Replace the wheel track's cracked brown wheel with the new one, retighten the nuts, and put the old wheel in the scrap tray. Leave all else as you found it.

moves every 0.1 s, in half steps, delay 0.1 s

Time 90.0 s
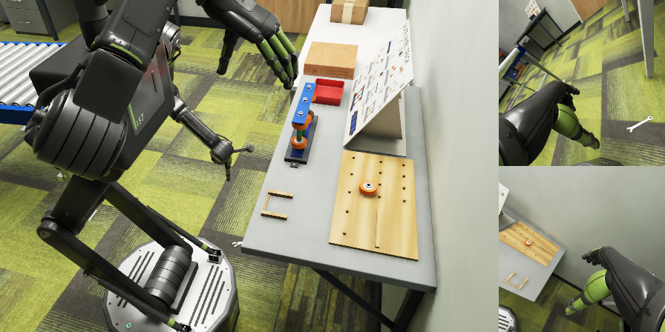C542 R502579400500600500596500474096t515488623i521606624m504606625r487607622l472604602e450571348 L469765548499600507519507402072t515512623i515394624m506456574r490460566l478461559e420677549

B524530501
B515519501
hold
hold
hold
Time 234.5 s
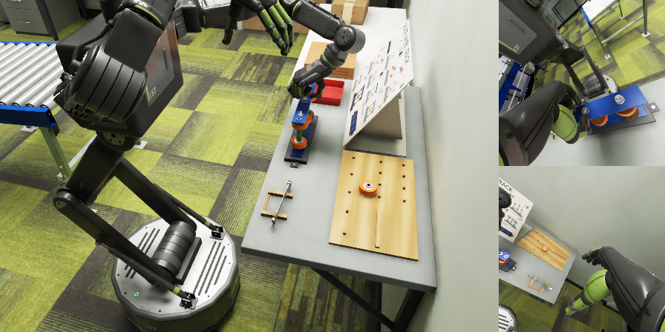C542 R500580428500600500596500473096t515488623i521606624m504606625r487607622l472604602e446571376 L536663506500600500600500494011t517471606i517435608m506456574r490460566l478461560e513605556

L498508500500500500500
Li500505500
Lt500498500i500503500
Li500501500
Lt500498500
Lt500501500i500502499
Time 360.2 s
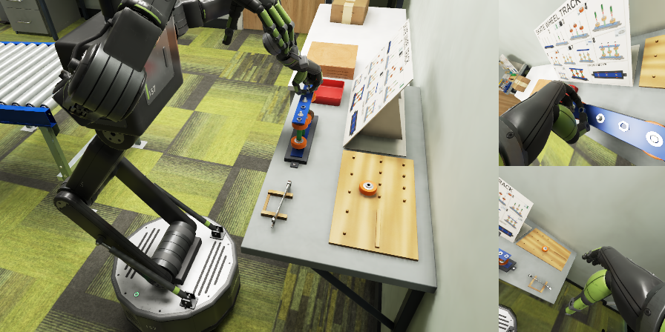C542 R500580428500600500596500473096t515488623i521606624m504606625r487607622l472604602e446570376 L539664517500600501413500451002t518467607i519443608m506456566r490458558l479459553e503604579

hold
Lt500498499i500502498m500500501r500500501l500500501
Lt500501501i500498501
Lt500503501i500496501
Lt500505502i500495501
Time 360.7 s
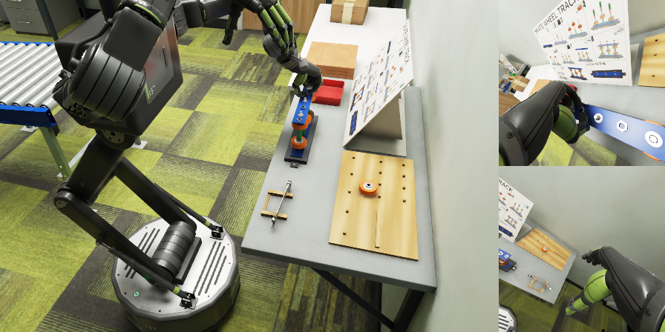C542 R500580428500600500596500473096t515488623i521606624m504606625r487607622l472604602e446570376 L539665517500600501413500451002t518466606i519443607m506456567r490458559l478459554e504604579

Lt500506501i499494500
Lt500507500i499493500m500501503r500500502l500501502
Li498494500m500501505r500501505l500501504
Lt499504500i499498500m500500506r500500502l500500502
L498498500r500501504l501501503
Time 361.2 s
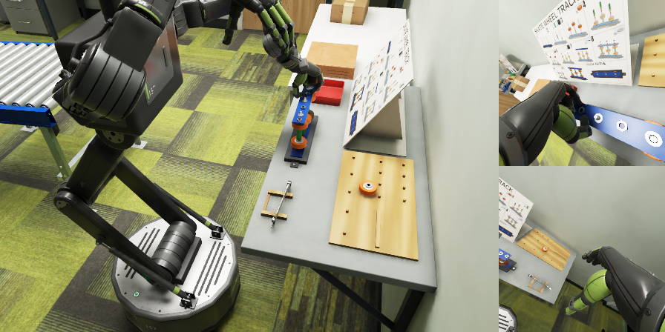C542 R500580428500600500596500473096t515488623i521606624m504606625r487607622l472604602e446570376 L539665517500600500413500451013t518473606i518434607m506457571r490459563l478460557e504604579

L498488500t500499500
L498474500t500496499i500503499m500500499r500501501l501500501
L498466502t501493498i501505498m500500497r500500497l500500498
L496466501t500493498i501506498m500500497l501500497
L496478499t500500501i500498501m500500502r500500502l500500502
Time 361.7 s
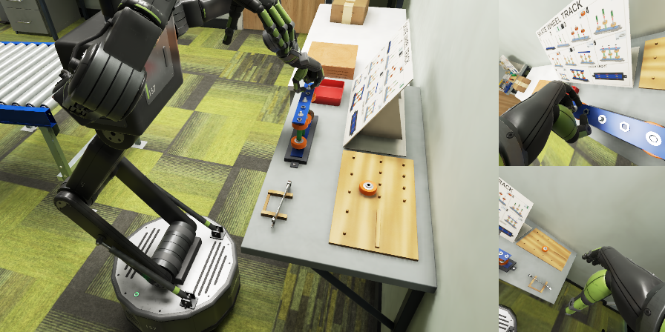C542 R500580428500600500596500473096t515488623i521606624m504606625r487607622l472604602e446570376 L539660517500600501413500451007t518469605i518438606m506456571r490460563l479461557e503603579

Li499496502m500500502r500500502l500500502
Lm500500502r500500502
Lt500502500m500500502r500500501l500500501
hold
Lr500500501
L498496498500504500500
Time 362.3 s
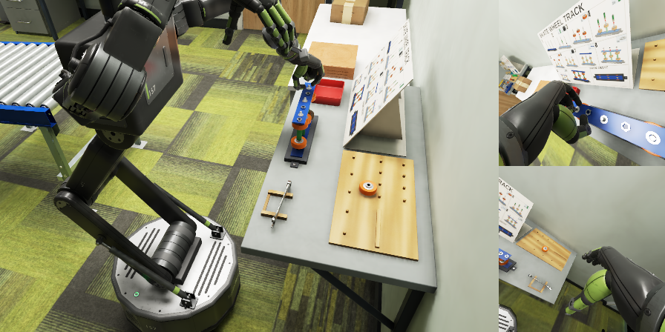C542 R500580428500600500596500473096t515488623i521606624m504606625r487607622l472604602e446570376 L539659517500600500413500451010t517471606i517435608m506457574r490460566l479461560e503602579

L496492489500528500500
L493488479498556500500
L492486472498568500500e474492536
L490484472500570500500
L491484470500570500500
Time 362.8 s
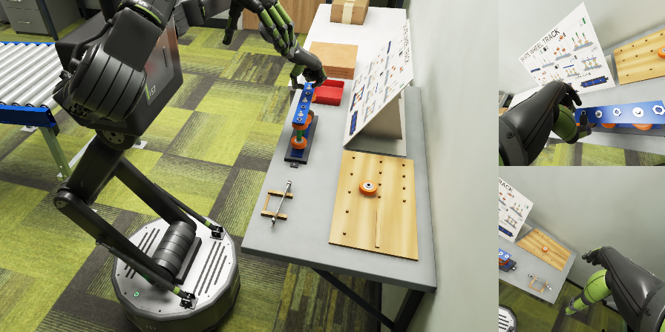C542 R500580428500600500596500473096t515488623i521606624m504606625r487607622l472604602e446570376 L538657512500600500401500489011t518471606i517435608m506457574r490460566l479461560e500601584

L495484471498564500500
L497490483498540500500
hold
hold
hold
